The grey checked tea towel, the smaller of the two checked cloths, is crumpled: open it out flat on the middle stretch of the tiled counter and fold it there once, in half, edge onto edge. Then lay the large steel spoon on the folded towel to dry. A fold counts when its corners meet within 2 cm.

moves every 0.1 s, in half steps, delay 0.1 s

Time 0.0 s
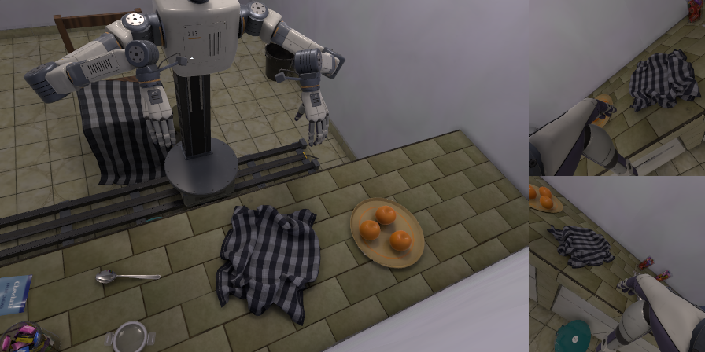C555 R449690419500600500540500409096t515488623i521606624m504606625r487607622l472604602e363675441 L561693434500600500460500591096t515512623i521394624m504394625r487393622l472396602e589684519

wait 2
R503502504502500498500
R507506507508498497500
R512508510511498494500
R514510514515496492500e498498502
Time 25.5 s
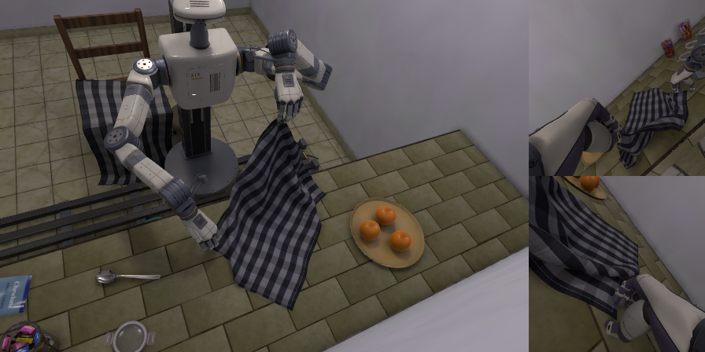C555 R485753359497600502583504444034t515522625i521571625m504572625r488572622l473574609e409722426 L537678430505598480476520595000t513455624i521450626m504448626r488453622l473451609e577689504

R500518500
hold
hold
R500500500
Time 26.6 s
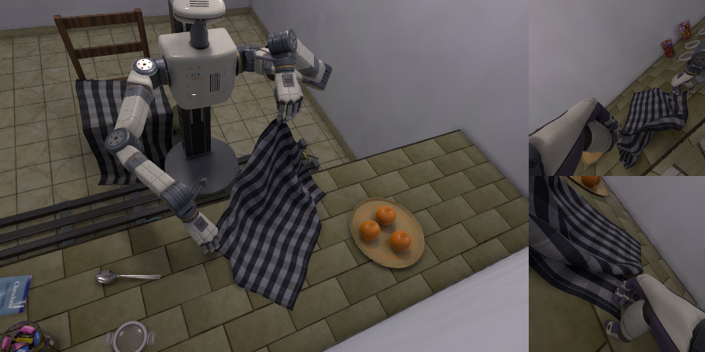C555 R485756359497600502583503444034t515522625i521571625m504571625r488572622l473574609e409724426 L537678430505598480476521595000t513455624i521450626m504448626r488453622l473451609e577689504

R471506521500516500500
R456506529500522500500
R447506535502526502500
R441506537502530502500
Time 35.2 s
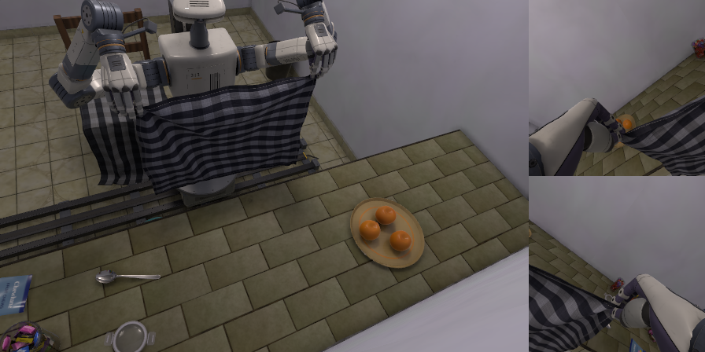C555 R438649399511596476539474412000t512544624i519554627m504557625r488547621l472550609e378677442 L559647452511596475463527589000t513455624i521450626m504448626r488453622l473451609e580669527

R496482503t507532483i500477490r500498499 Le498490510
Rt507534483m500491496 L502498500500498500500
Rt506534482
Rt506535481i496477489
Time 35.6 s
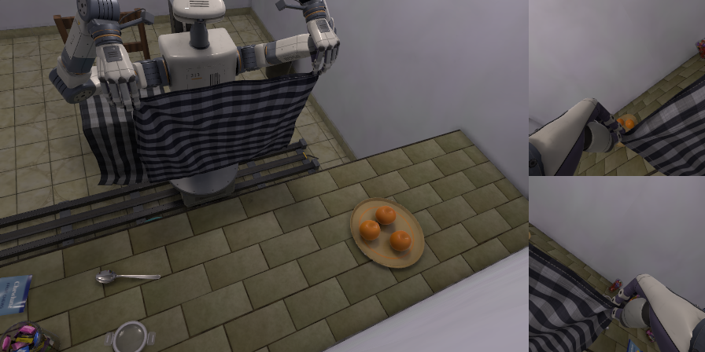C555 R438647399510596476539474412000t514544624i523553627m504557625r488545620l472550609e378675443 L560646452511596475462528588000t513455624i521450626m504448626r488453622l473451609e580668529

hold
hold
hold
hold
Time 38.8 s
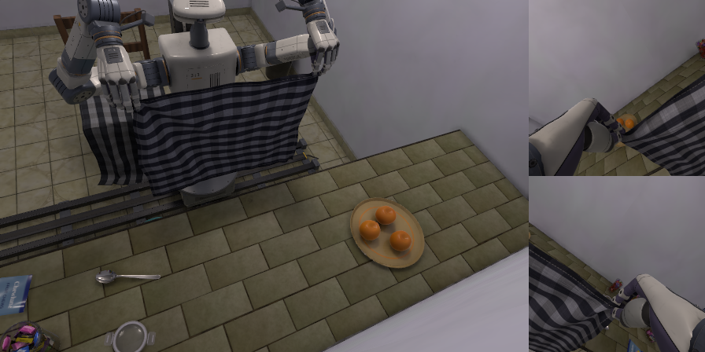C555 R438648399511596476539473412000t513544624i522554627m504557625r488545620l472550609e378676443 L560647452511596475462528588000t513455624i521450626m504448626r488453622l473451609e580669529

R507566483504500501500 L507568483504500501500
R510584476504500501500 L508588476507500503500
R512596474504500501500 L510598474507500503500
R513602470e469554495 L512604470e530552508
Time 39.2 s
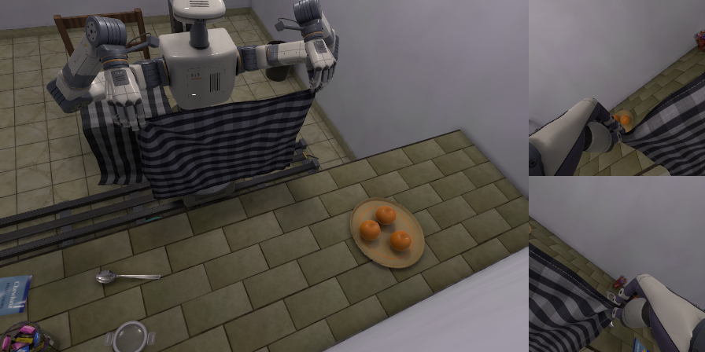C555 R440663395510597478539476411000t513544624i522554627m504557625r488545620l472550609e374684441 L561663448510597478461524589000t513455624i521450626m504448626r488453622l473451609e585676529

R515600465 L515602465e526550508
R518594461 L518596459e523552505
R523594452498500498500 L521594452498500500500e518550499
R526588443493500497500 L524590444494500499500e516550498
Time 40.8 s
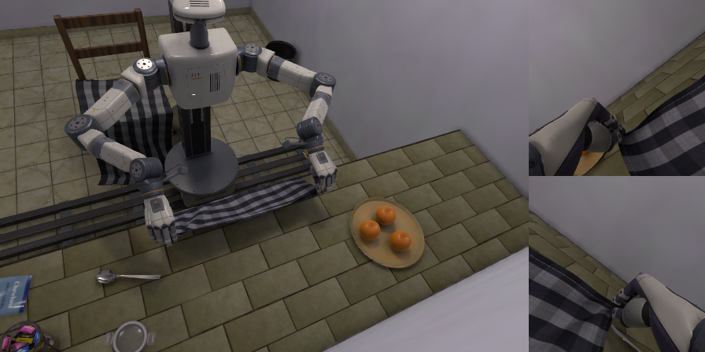C555 R462737344518589458536454418000t513544624i522553626m504557625r488545620l472550609e379721432 L583737397518589459465545582000t513455624i521450626m504448626r488453622l473451609e590716516

R533560426487500494500e556528481 L533558426487498496500e473534456
R531548428489502494500 L531550428489498496500
R529540429489502496500 L531540428489500496500
R529534429489500496500 L531536428489500496500
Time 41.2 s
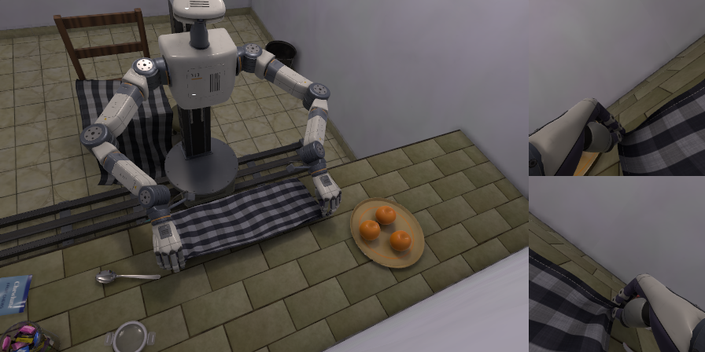C555 R469748328521585452534447422000t513544624i522553626m504557625r488545620l472550609e391727428 L590748381521585452466552578000t513455624i521450626m504448626r488453622l473451609e583723506

R530532433491500495500 L530530433491500495500
R527526439491500497500 L527526439491498495500
R522520448493500497500 L522520448
R516514461493502497500 L517516463494500499500
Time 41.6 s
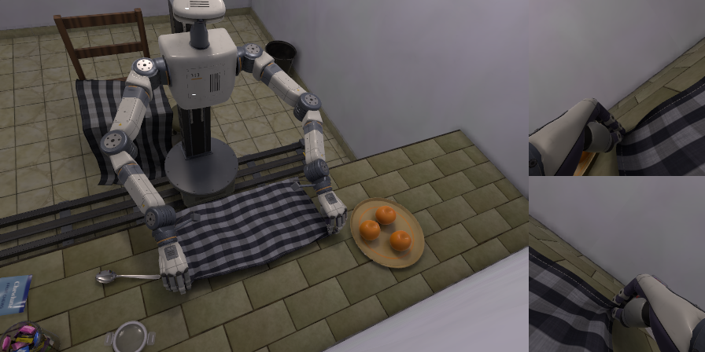C555 R474753317523582448533443425000t513544624i522553626m504557625r488545620l472550609e404728427 L595753370523582448467557575000t513455624i521450626m504448626r488453622l473451609e575725498

R510508476 L510508476496500499500
R502504490 L506504489
R499500496
hold
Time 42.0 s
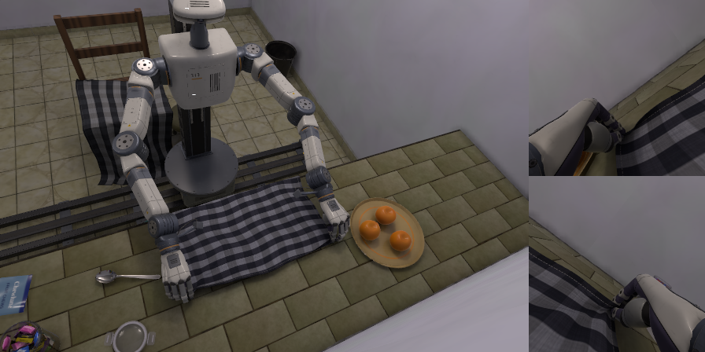C555 R476755312524581446532441426000t513544624i522553626m504557625r488545620l472550609e413728426 L597755365523581446468558574000t513455624i521450626m504448626r488453622l473451609e569726491

hold
hold
hold
Rt506533482i497478490 Lt506469483i498519491m501511494r500499500l500499501
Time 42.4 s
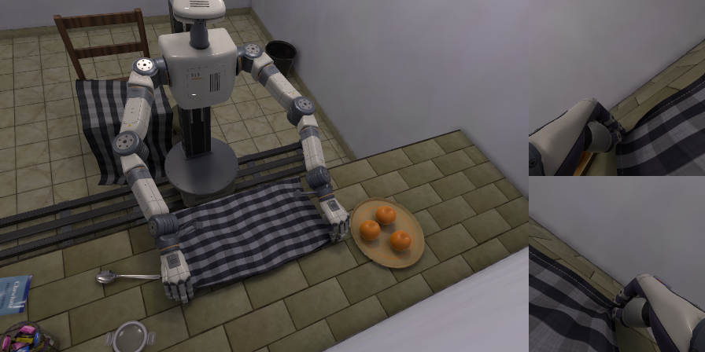C555 R476755312524581446532441426000t513544624i522553626m504557625r488545620l472550609e413728426 L597755365523581446468559574000t513455624i521450626m504448626r488453622l473451609e569726491

Rt504518491i498490495m501497497r500508502l499506501 Lt504484491i499506497m500502496r499493501l498493501
R502500498t503495499i499508500m500506500r499517502l499515501 Lt502507499i500492500m499489499r500487501l498485501
Rt502481500i499515499m500511500r499519502l500517500 Lt502520501i501483500m499483500r499477502l500483500
Rt503478501i500516499m500511500r500512500 Lt502524502i500483500m500486499r500483500l501487500
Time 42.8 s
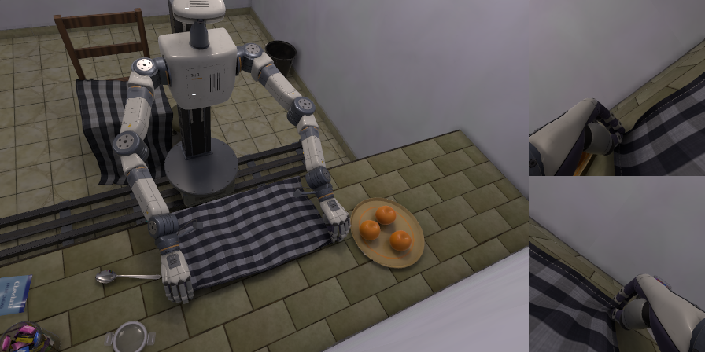C555 R476755312524581446532441426001t514543623i521557626m504561625r487556621l471560610e414728426 L597755365523581446467559574000t513457622i521445626m504441625r487444622l471441610e569726491

R500498500m500507500r501509500l501506499 Li499486500m500492500r500491499l501493499
Rt500491501i500504500m500502500r501506500l501505499 L500500498i499495500l501495499
Rt500493500
Rt499494501r500502500 Lt500506501l500497500
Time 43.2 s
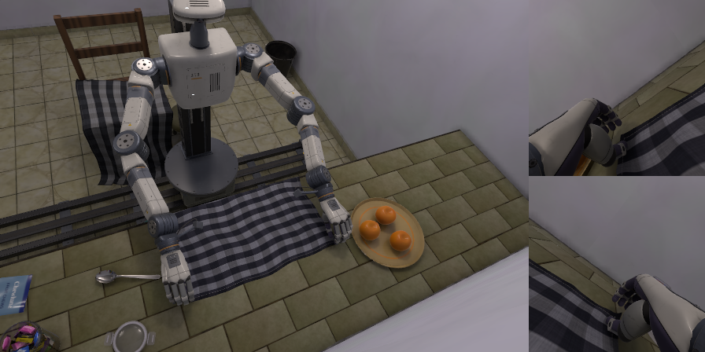C555 R476754312524580446532441426028t516527624i521570625m504570625r488569622l473571609e414728426 L597754365523581446468559574029t515474623i521430626m504430625r487431622l473429609e568726491

Rt499493501 L502504498t501506501
R501502496 L501504496
R501502494 L503504493t501506502
R503502493t499494501 L503502493
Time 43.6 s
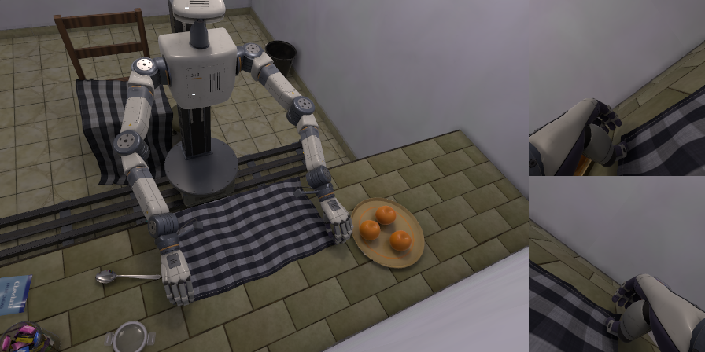C555 R477753312524580446532441426030t515524624i521570625m504569625r488570622l473572609e415727426 L597753365523581446468559574030t515476624i521430626m504430625r487431622l472428609e568726491

R501502494 L503502493
R501502494 L501502494t500505501
R501500494 L501500494t500504500
R501494496 L501496496
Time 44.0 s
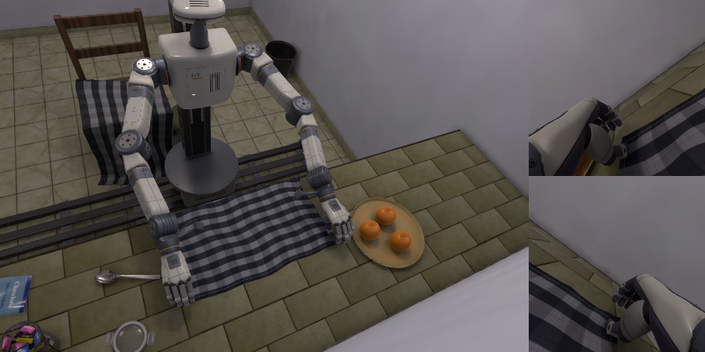C555 R477753311524581446532441426032t515522624i521570625m504569625r488570622l473572609e417726426 L598753364523581446467559574033t515478625i521430626m504430625r487431622l472428609e567725490

R500484500t500498501 L500486500t499502500
R499474508502498502500t500501500 L495474507t499500500
R497466521t501504500 L486466516t500497500e529480520
R497466531t501509499i500495500m500495500r500495500l500495500e447486498 L475468524502500500500t500492500i500506500m500505500r500506500l500505500e535484527
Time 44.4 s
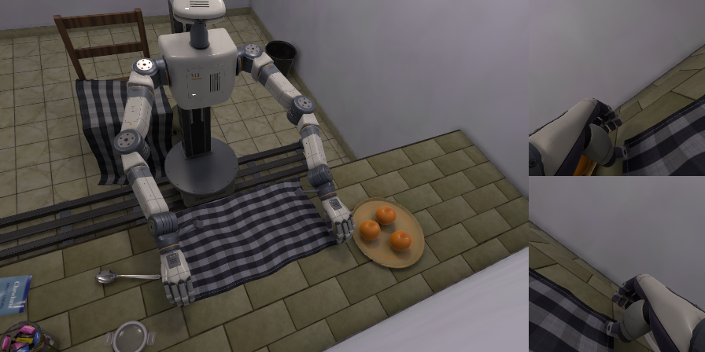C555 R477748313523581447533442426033t515521625i521570625m504569625r488570622l473572609e413725426 L596748365523581446467559574034t515480625i521430626m504430625r487431622l472428609e570723492

R498476541502500500500 L466478528e533496533
R501488548t500506500i500495500m500495500r500495500l500495500 L456488529t500493500i500506500m500505500r500506500l500505500e531502530
R503500556t500504500i500495500m500495500r500495500l500495500 L448498532t500493500i500506500m500505500r500506500l500505500
R503504560t500504500i500495500m500495500r500495500l500495500 L444504533t500494500i500506500m500505500r500506500l500505500
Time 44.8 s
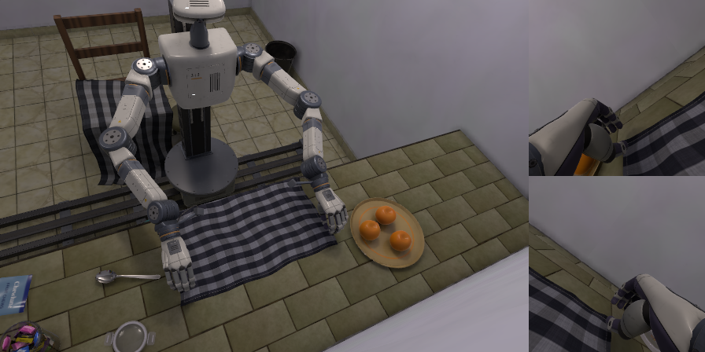C555 R477745323523582447533442425019t515529625i521564626m504563625r488564622l473566609e401725427 L588745371524581447467558575019t515471625i521438626m504436625r487438622l472434609e576723498

R503506560t500505500i500495500m500495500r500495500l500496500 L442506533t500494500i500506500m500505500r500506500l500505500
R506506562t500505500i500494500m500495500r500495500l500496500 L440508534t500494500i500507500m500505500r500506499l501505500
R505508560t499505500i500494500m500495500r500495500l500496500 L442508533t500493500i500507500m500505500r500506499l501505500
R505510558t500505500i500494500m500495500r500495500l500496500 L444510531t500493499i500506499m500506499r500505500l500505500
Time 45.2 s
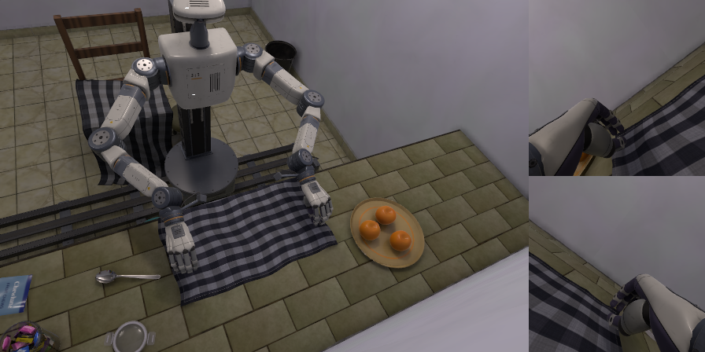C555 R477746334523582447533442425008t516534625i521558626m504558625r488558622l472561609e394728428 L577746378524581447467558575006t515464625i521445626m504442626r487445622l472440609e579725502

R501516548t500505500i500494500m500495500r500495500l500495500 L454516527t500494499m500506500l500505500e508508513
R500522538t500505500m500495500r500495500l500495500 L463522522i500502499m500503500l500505500
R500530528498500500500t500505500l500496500 L474530518500500500500t501488496i500507498m500501499
R499536520t500507498i500495498m500498499 L486534514498500500500i500507498
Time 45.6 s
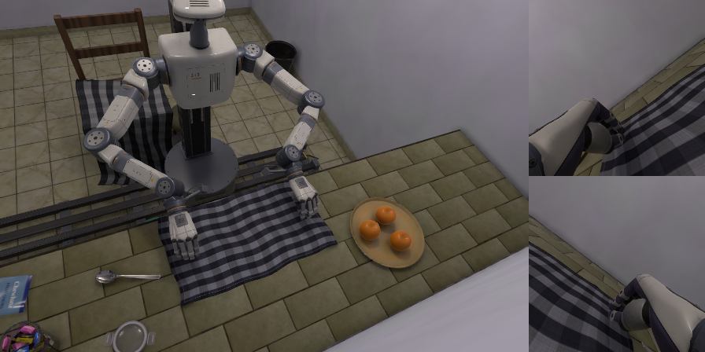C555 R478750343523582447533442425000t515540625i521552626m504551625r488552622l472555609e388732430 L568750383524581447468558575000t515459625i521448626m504448625r487449622l472446609e581727504

R498534512t501516494i499490496m500496498 L493534509t500496499i500504499m500499500
R497530509t501514494i499491496 L497530507t501497499
R499522504t501507497i500495498m500498499 L497522505
R498514502t501502499i500497499m501500500 L499514504
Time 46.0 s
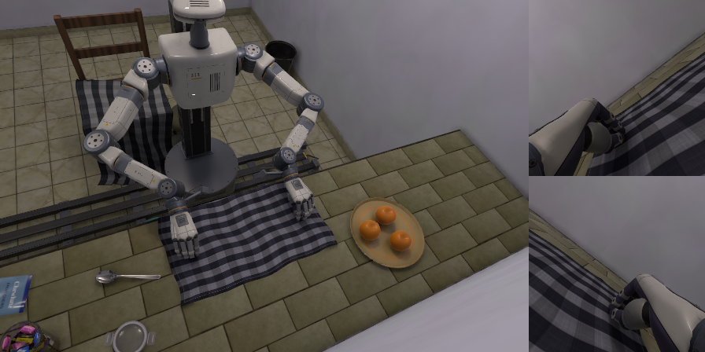C555 R477756346523581447533442426000t514544624i521552626m504550625r488551622l472553609e386736432 L567756385524581446467559574000t514457624i522448626m504447625r487449622l473447609e581732506

Rt502510497i499490497m501498499r500496500l500496500 L498510502500500500500t502489496i499509497m501502499r500504500l500504500
R500508500500500500500t503522490i498483493m501494497 Lt503478490i498516493m501505497
Rt505531483i497477489m501490495 Lt505470483i497522489m501508495
Lm500508496
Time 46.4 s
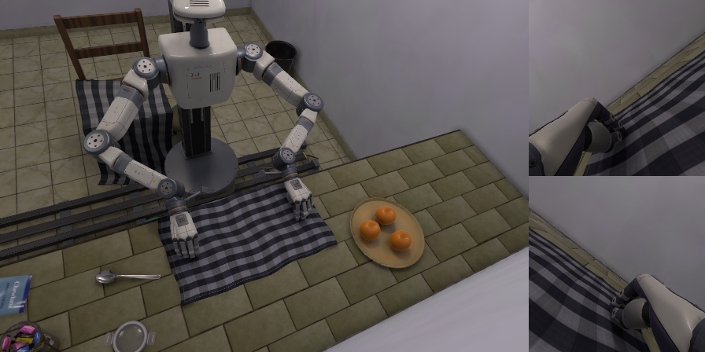C555 R477757346524581446533441426000t514546623i520552626m505550625r488547622l472550609e386737432 L566757386524581446467559574000t514452622i522449626m504447624r487452622l472451609e581733506

Rm500491495 Li497520490
Rt505528484
Ri496479490 Lt506474485
Li497519491
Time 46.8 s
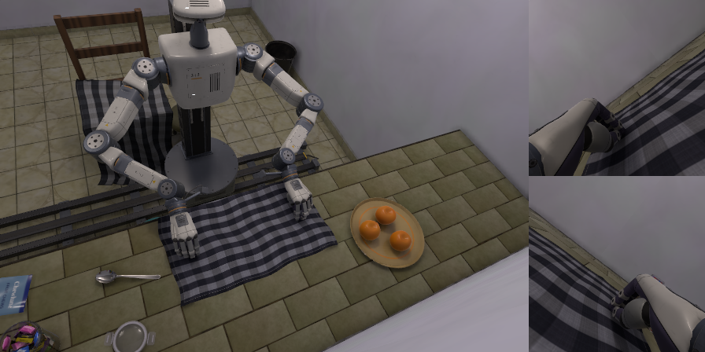C555 R477757346523581446533441426000t514548622i523551626m504550625r488547622l472549609e386737432 L566757385524581446467559574000t513450621i522450625m503447625r487453622l472451609e581733506

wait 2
Ri496479490 L502502498
R502504498 L502504498
R501504496 L501504496
R504504489m501491496 L505504491
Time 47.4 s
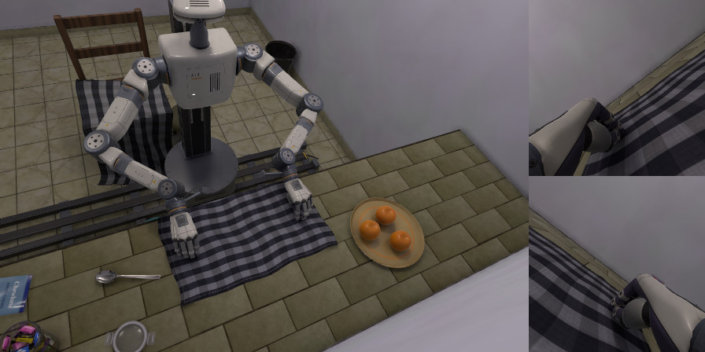C555 R477757346523581446533441426000t514548622i522550626m504550625r488547622l472549609e386737432 L566757385524581446467559574000t512450621i521450625m503447625r487453622l472451609e581733506

R509504478 L509504478
R515504465 L515506465
R519506455m500491495 L519506455i498519491
R524506446 L523506450
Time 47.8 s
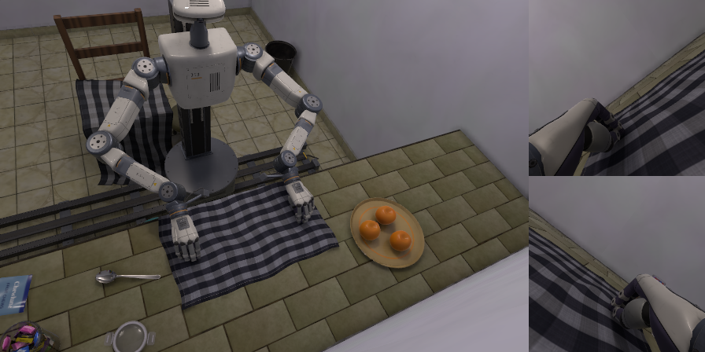C555 R479757342523581446533441426000t514548622i522550626m505549625r488547622l472549609e391737431 L568757381524581446467559574000t512450621i521450625m503447625r487453622l472451609e578733502

R524506444498500498500 L524506446500500498500
R524506444t506528485 L524506446
R524506444 L524506446
R524506444i497479490 L524508446
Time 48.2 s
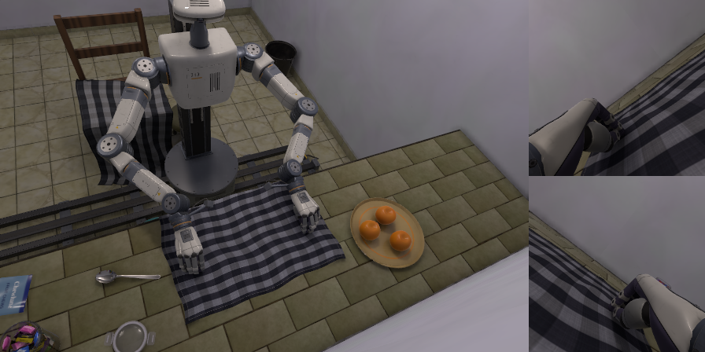C555 R484757331524580445532440427000t513548622i522550625m502549624r488547622l472549609e403735428 L573757370524580446468559574000t512450621i521451625m503447625r487453622l472451609e571732495

R524506444t506528484 L524508446
R524506444m503491496 L524506446
R524506446 L522508448
R521506452 L519508455
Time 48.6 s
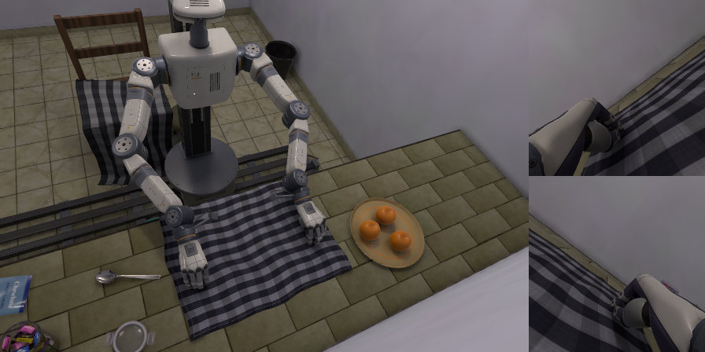C555 R488757321524580445532440427000t512549622i521549625m503549625r488547622l472549609e414732427 L577757361524580446468559574000t512450621i521451625m503447625r487453622l472451609e563730488

R515506465 L515508467
R508506476t506528484 L511508478
hold
L503508493500500500500
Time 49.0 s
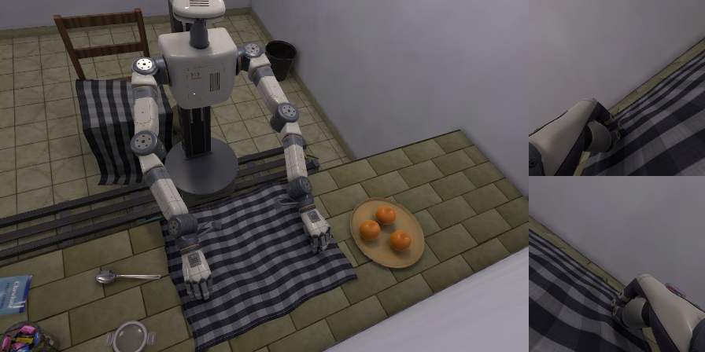C555 R491757314524580445532440427000t513549622i521549625m506550626r488547622l472549609e429727428 L580757354524580445468560574000t512450621i521451625m503447625r487453622l472451609e550727480

R499506496500500500500 L502506498
hold
hold
hold
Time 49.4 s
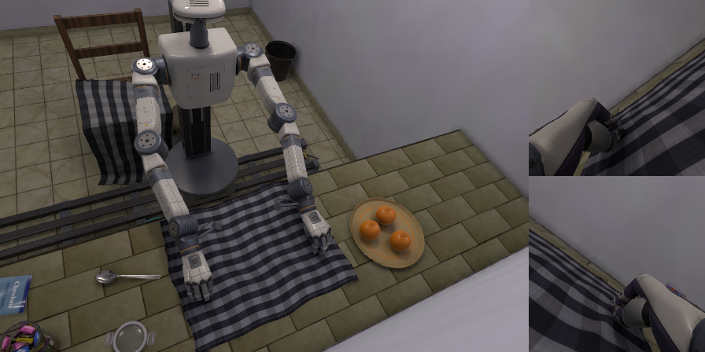C555 R491757314524580445532440427000t513549622i521549625m506550626r488547622l472549609e431727429 L580757354524580445468560573000t512450621i521451625m503447625r487453622l472451609e549727479

R500498500 L500502500
R498492502 L498494502
R495480507 L497482507
R493468517t506527484i497480490r500501500 L493468517t507475486i498518491
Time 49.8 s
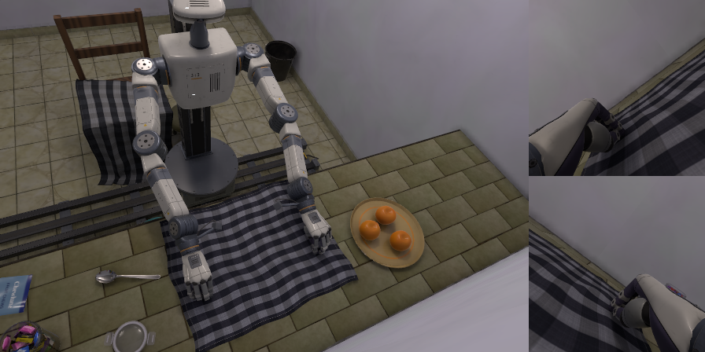C555 R491756314524580445532440427000t513549622i521549625m506550626r488547622l472549609e427727428 L580757354524580446468559574000t512450621i521451625m503447625r487453622l472451609e552727481

R483458537t504515492i498491496m499497497r499507501l499506501 L483458537t505487493i499506497m501501498r500494501l498493501
R476456554t502489501i500511501m499512500r499520502l497516502 L476456554t503512501i500490500m500492500r500484501l498484502
R465460572t502475502i500522500m500519500r500521500l500525500 L471462575t504523503i501482500m500481501r499478500l499477501e589500567
R459468585t502475503i501521499m499523502r501519499l501519499 L467468588t502529503i501481501m500485501r500480499l501483499e584498574
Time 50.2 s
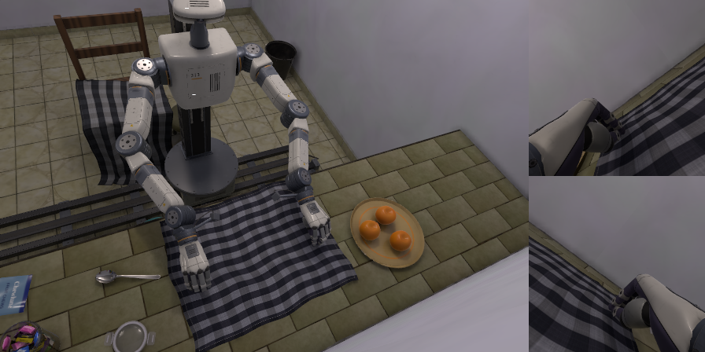C555 R487748322524580445532440427000t514546622i521555626m505556625r487559623l470560611e407729427 L576748362524580445468560573000t513453621i521446625m503442624r487442623l470440611e568727491

R447476589t500479502i500515500m499513500 L471478600t501522502i500483500m501487500r501488499l502488498e576500573
R439484588504500501500m499506499r500506499l501505499 L478484605504502501500r501493499l502493499
R432494583507500503500i499502500e395490528 L488494607
R425502580507498503500 L496500608507500503500l500498500
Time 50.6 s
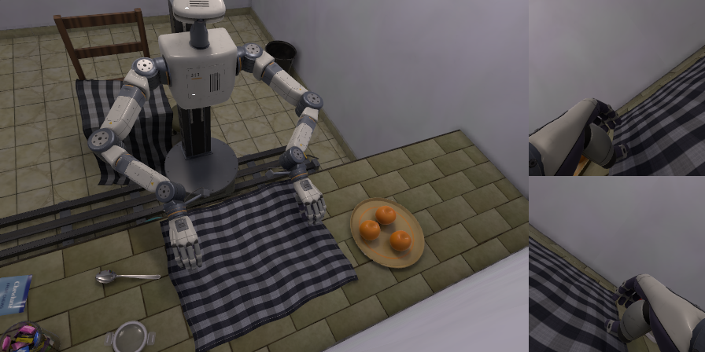C555 R478743338524580445532440426037t515521625i521574626m504573626r488573622l472575609e390730429 L571744380524580445468560574038t515479624i522427625m504426625r487427622l472425609e580727503

R421504577507498503500m500501500r500501500 L501506609507500503500
R419508577509500503500 L503506611507500503500e545492584
R421508577509500503500 L503506611507500503500
R421508575509498503500 L503506609509500503500
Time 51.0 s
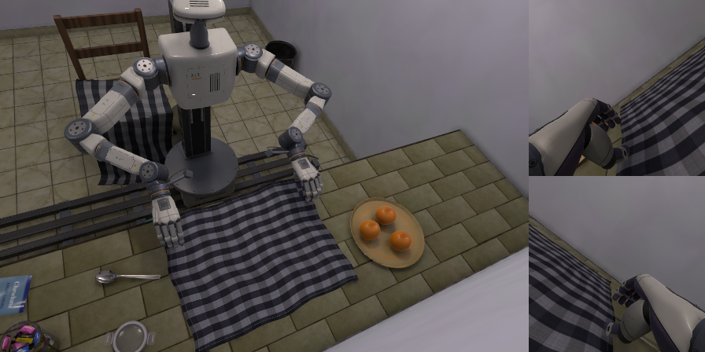C555 R460744357522583449533444424040t515519625i521574626m504574625r488575621l472577609e365728440 L571744406523583448467556576040t515481624i521425625m504425625r487425621l472423609e593727525

R428506568507498503500 L503506597509500503500
R440506556507500503500 L502506581507500503500
R457506539 L503506558
R471504525 L502504538
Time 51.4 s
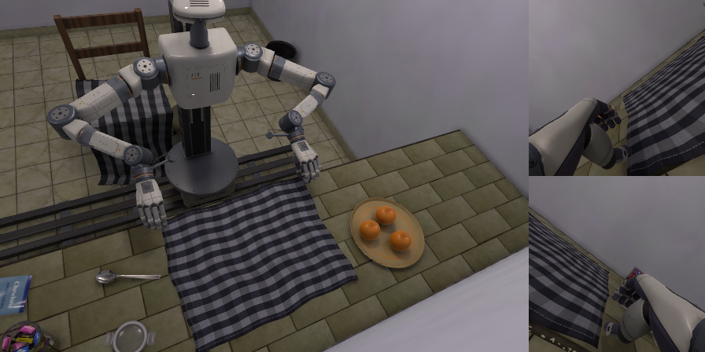C555 R445745370521585452534447422040t515519625i521574626m504574625r488575621l472577609e352724450 L571745425522585452466553578040t515481624i521425625m504425625r487425621l472423609e597726539

R486502512 L501502518502500502500
hold
hold
hold
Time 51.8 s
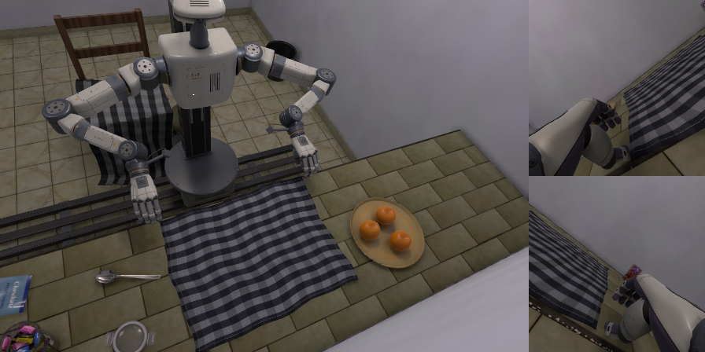C555 R443745373521585452534448422040t515519625i521574626m504574625r488575621l472577609e350724452 L571746429521586453466552578040t515481624i521425625m504425625r487425621l472423609e597726542

R505514505t500495500i500505500m500505500r500505500l500505500 L497510505498500498500r500503500l500503500
R508528513496500499500 L492522511495500497500t500494500i499503500m500501500
R513546518493500497500 L486540514493500497500t500498500m500503500e500516512
R515554518491500497500e501516504 L484550515491502497500t500492499i500504500m500502500e500520514
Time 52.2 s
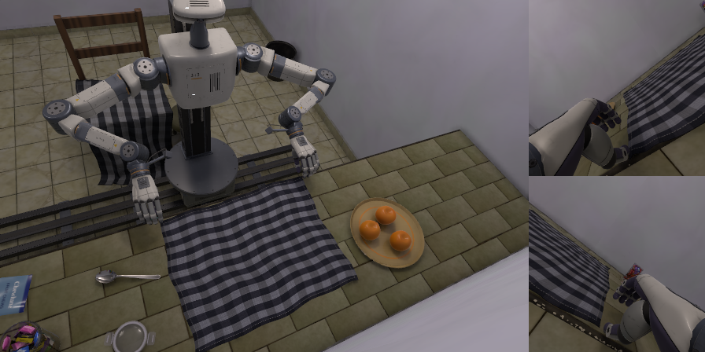C555 R444749374521584451534446423048t515515625i521578626m504579625r488579621l472581609e350726453 L570749430522584451466554577037t515478624i521427625m504426625r487427621l472425609e597728543

R512556512 L487550510t500501500i500501500m500502500
R507548505498500498500 L495546505498500498500
R504534501 L498534500i500499500
R502520500 L500522498
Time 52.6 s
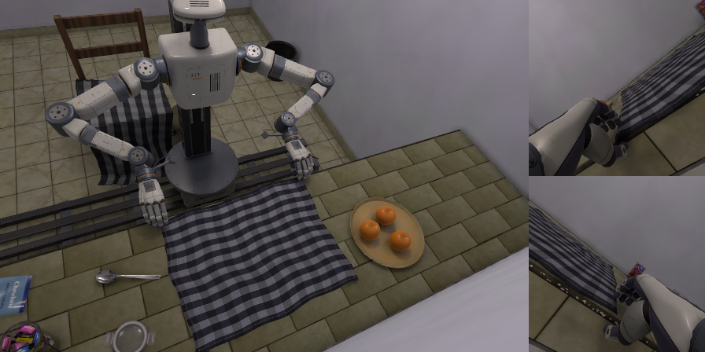C555 R446759376522583448533444424049t515515625i521579626m504579625r488580621l472582609e350728453 L568757432523582448468557575033t515477624i521429625m504428625r487428621l472426609e597731545

R500510498
L500502500
R500500500
hold
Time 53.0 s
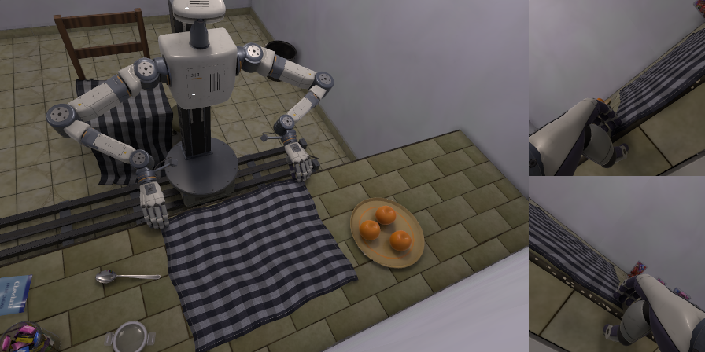C555 R446761376523583448533444424049t515515625i521579626m504579625r488580621l472582609e350729453 L568760432523582448468557575035t515478624i521428625m504428625r487428621l472426609e597732544

hold
R500502500 L500502500
L500504500
R500504500 L500506500
Rt500503500r500496500l500496500 L500506500m500499500r500504500l500504500
Rt500502500i500497500m500497500r500498500l500498500 Lt500495500i500503500m500501500r500505500l500505500
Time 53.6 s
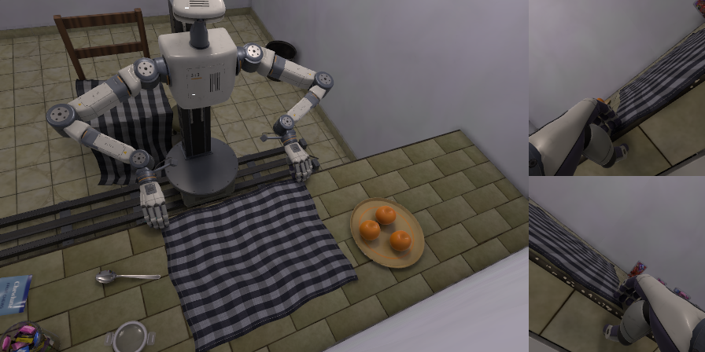C555 R446761376523582448533443424050t515515625i521580626m504580625r488580621l472582609e350730453 L568760432523582448468557575035t515478624i521428625m504428625r487428621l472426609e597733545

R500502502t500504500i500495500m500495500r500497500l500497500 Lt500497500i500504500m500504500r500502500l500502500
R498502502t501507499i500496500m500498500r500497500l500497500 L500504500t501492499i500505499m500502500r500502500l500502500
R498502502500500500500t500504500i500495500m500496500r500496500l500496500 L500504502t500498500i500505500m500504500l500501500
R498502502t500503500i500497500m500499500r500496500l500496500 L500504502t500501500i500501500m499500500r500503500l500502500
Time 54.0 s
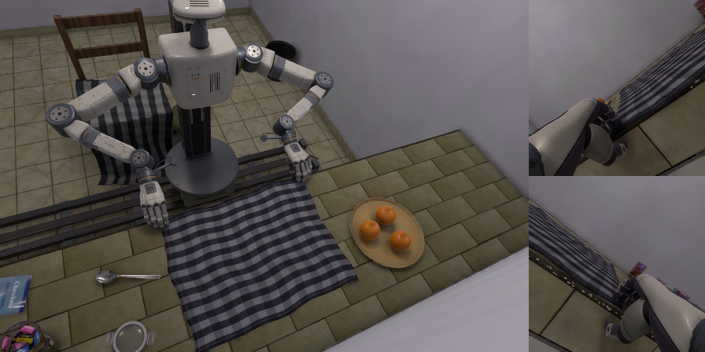C555 R446761377523582448533443425041t515521624i521577626m504578625r488575621l472577609e350729453 L568760432523582447468558575028t516472624i521430625m504428625r487432621l472430609e597733545

R499500504t501511498i500492499m500496499r500496500l500497500 L500504502t500494499i500506499m500503500l500502500
R499500504t500502500i500494500m500495500l500498500 L500504502t499499501i500505500m500505500
R498500502t500502500i500494500m500495500r500496500l500496500 L500502502t500498501i500506500r500502500l500502500
R498500502i500494500m500496501 Li500505500m500505500
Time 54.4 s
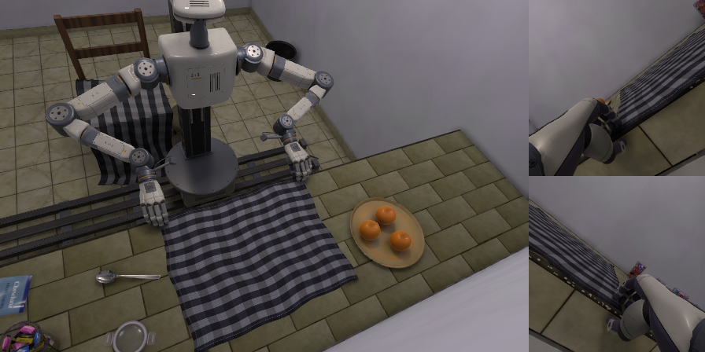C555 R446761377523582448533443425033t516526624i521573626m504574625r488570621l472573609e350729454 L568760432523582447468558575025t515471624i521432626m504431626r487435621l472432609e597733545

R498500502t499502500i500493499m500495500r500496500l500495500 L498504502t500498500i500506499m500506499r500503500l501503500
R500500502i500493499m500494499 Lm500506500
R501500504t500504500i500493499m500494499r500496500l500496500 Lt500495499i500505499m500502499r500504500l500504500
Rm500494500 L500504502t501485495i500510497m500505498
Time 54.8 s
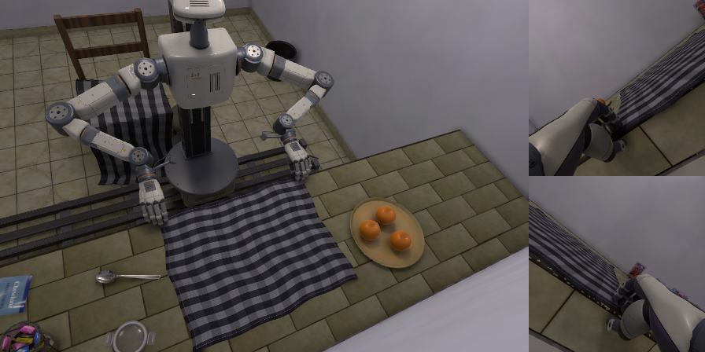C555 R445760378523582448533443425027t515527624i521569625m504570625r488567621l472568609e349729454 L568759432523582447468558575020t515469624i521435626m504433626r487437621l473435609e597733545

R498502502t500504500i500495500m500495500r500496500l501496500 Lt500497499i500503499m500503499r500503500l500503500
R496502503t500504500i500495500m500494500 Lt501491497i499508498m500505499
R496502503t500504500i500495500m500493499r500496500l500496500 L498504502t499504503i500498501m500504501r500502500l500502500
R498502502t500504500i500494499m500493499r500497500l500497500
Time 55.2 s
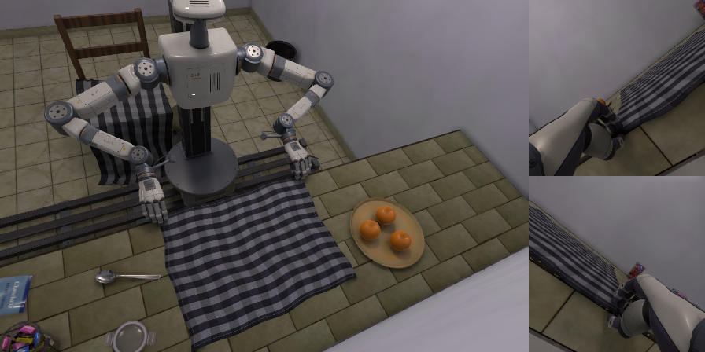C555 R445759379523582447533443425018t515532624i521565626m504566626r488562621l473564609e349728454 L568759433523582447468558575007t516460622i521438625m504436625r487441621l472439609e597732545

R498502502t500504500i500493499m500498499r500496500l500496500 Lt499503502m500505500r500502500l500503500
R498502502t500504500r500497500l500497500 L500506500t501492497i500507498m500505498
R498502502t500505498i500496499m501497499r500496500l500497500 Lt503478491i499515496m501509497r500502500
R498502502t502518493i499489496m501493498l500497500 L500506502t504469484i499520493m501512495
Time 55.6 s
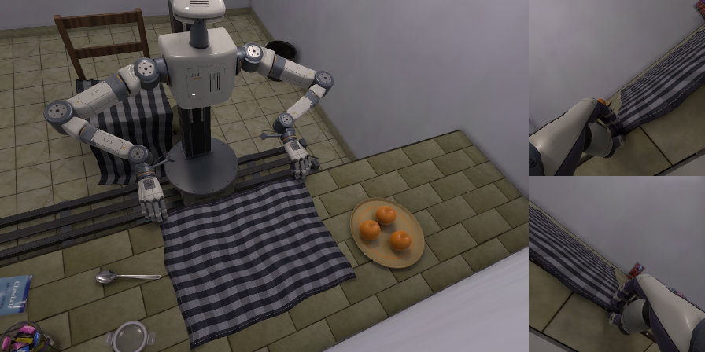C555 R445759379523582448533443425009t515537624i521561626m504563625r488557621l472559609e348728455 L567759433523582447468558575001t516455622i521441624m504438625r487443621l472442609e597732545

Rt503528486i499483493m501489496 L500506502t503478488i499515494m501510496
R500504502t503526486i499483493m500490496r500499500 Lt503482491i499514495l500501500
Lt503482490i499515494m500507497r500501500
Rt504522488r500499500 L500506500t503480489m500508497l500501500
